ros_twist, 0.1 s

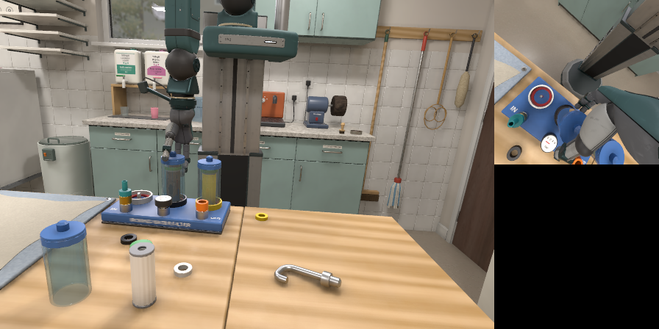R 430 -155 129, 59 -13 -80, -78 17 -60, 80, tips 16 0 124, 21 94 125, 4 95 125. Base. Camera 1137 -35 325, -96 9 -26, 8 100 5

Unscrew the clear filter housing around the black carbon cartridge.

twist: {linear: {x: 0.000, y: 0.000, z: 0.000}, angular: {x: 0.00, y: 0.00, z: 0.00}}
gripper: {position: 0.055}
thumb: {thumb_x: -0.005, thumb_y: -0.037, thumb_z: 0.001}
index: {index_x: 0.000, index_y: 0.054, index_z: 0.000}
middle: {middle_x: -0.001, middle_y: 0.063, middle_z: -0.004}
cmd_vel: {linear: {x: 0.000, y: 0.000}, angular: {z: 0.00}}
